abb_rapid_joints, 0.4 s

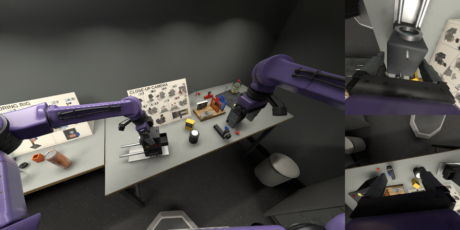R joints 155 59 40 111 -24 -111 54, 438 -301 1181, -1 0 -100, -34 94 0, 88. L joints 115 40 61 106 -48 -71 -6, 492 95 1032, 4 -25 -97, 99 15 0, 94. Torso joints 817. Base. Camera 131 -4 1536, 70 -3 -71, -4 -100 0
T_ROB_R: MoveAbsJ [155.1,59.3,40.2,110.8,-24.1,-110.5,53.5], vmax, fine, tool0;
T_ROB_R: g_MoveTo 88.0;
T_ROB_L: MoveAbsJ [114.8,39.5,61.2,105.5,-48.3,-70.5,-5.6], vmax, fine, tool0;
T_ROB_L: g_MoveTo 94.0;
Set_torso [817.4];
Set_base [0.0,0.0,0.0];

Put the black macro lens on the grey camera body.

T_ROB_R: MoveAbsJ [136.4,45.3,45.6,103.6,-33.7,-91.5,48.9], vmax, fine, tool0;
T_ROB_L: MoveAbsJ [124.3,45.4,59.1,109.3,-40.6,-82.9,-2.7], vmax, fine, tool0;
